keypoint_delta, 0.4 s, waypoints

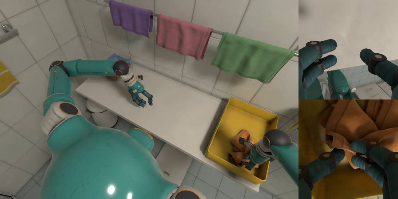R 413 751 235, 8 100 4, 61 -8 79, 8, tips 0 -13 146, 12 12 146, -12 11 147. L -31 715 525, 46 87 -19, 80 -49 -35, 30, tips 0 24 146, 12 -23 147, -12 -23 147. Base. Camera 1667, -2 79 61, 100 2 0

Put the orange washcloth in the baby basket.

R500500500493500492506498509t500495500i500505500m500509500 L500500500496502501504498498t500500500i500501500m500500500 B500500500
